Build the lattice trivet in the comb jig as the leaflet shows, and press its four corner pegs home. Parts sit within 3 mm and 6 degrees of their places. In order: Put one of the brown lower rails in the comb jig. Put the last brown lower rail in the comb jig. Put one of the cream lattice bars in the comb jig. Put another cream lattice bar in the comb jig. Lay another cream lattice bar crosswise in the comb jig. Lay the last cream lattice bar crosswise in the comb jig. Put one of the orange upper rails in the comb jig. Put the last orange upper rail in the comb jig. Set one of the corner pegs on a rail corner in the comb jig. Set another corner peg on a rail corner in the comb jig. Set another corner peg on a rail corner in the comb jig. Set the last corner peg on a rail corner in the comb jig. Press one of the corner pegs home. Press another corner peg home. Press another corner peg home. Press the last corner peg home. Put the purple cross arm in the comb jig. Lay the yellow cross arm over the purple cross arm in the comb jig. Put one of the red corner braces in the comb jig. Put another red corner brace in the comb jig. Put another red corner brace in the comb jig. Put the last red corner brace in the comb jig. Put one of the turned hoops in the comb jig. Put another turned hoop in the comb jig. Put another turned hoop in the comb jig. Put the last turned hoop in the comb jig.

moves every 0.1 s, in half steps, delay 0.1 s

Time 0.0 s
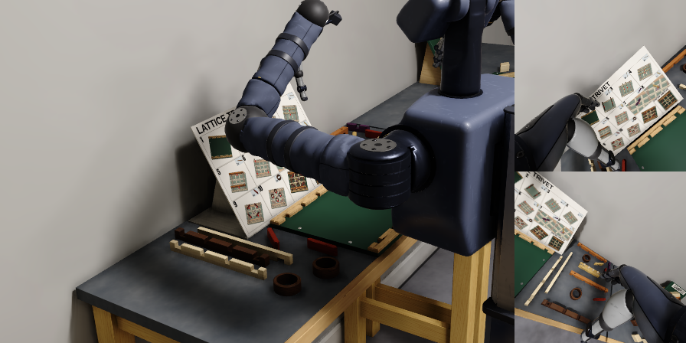C523 R625636725500600500429500570096t515488623i521606624m504606625r487607622l472604602e680653685 L512633680500600500571500430096t515512623i521394624m504394625r487393622l472396602e491629607

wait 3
Re499500498 Le499498498
Re497500495 L500502500e497496497
R501502498e498500493 Le497496497
Re498502491 Le497494497
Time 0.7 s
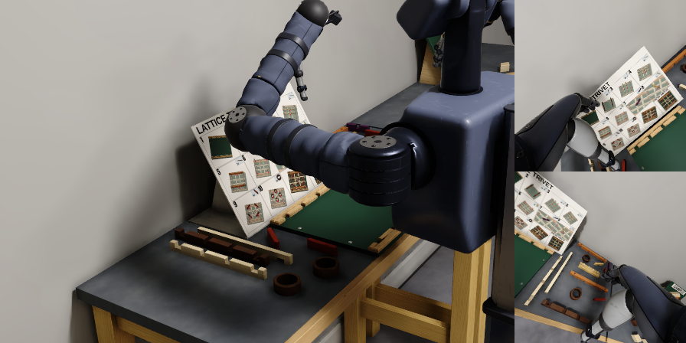C523 R625636725500600500429500570096t515488623i521606624m504606625r487607622l472604602e679653684 L512633680500600500571500430096t515512623i521394624m504394625r487393622l472396602e490628607

Re496498491 Le495492495
Re495498488 Le495490495
Re495498486 Le495490495
R498502499e496496484 Le496490493
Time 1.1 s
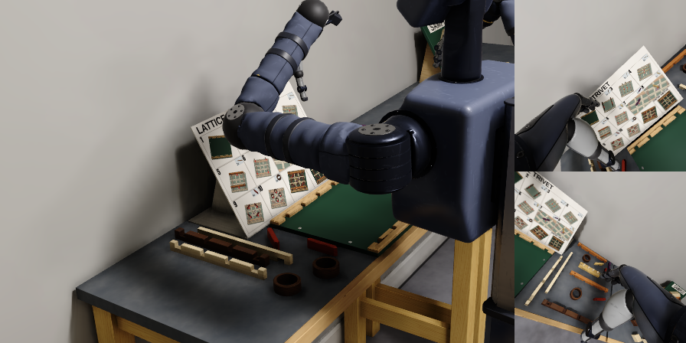C523 R625636725500600500429500570096t515488623i521606624m504606625r487607622l472604602e679653682 L512633680500600500571500430096t515512623i521394624m504394625r487393622l472396602e490626606

Re496494482 Le496488493
R500500500e497494481 Le496486493
Re495494480 Le496486493
Re496492478 Le496486491
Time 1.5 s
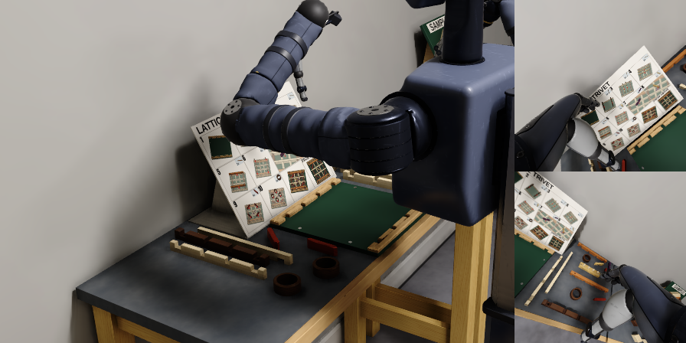C523 R625636725500600500429500570096t515488623i521606624m504606625r487607622l472604602e678651678 L512633680500600500571500430096t515512623i521394624m504394625r487393622l472396602e489624605

Re496490476 Le496484491
Re496490476 Le496484491
Re496488476 Le498484491
Re496486476 Le498484491
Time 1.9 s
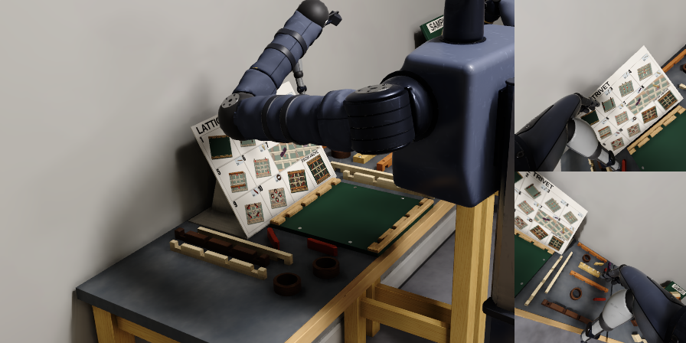C523 R625636725500600500429500570096t515488623i521606624m504606625r487607622l472604602e677649673 L512633680500600500571500430096t515512623i521394624m504394625r487393622l472396602e488620603

Re496486476 Le498484491
Re496486476 Le498484491
Re496484476 Le498484491
Re496482476 Le500484492
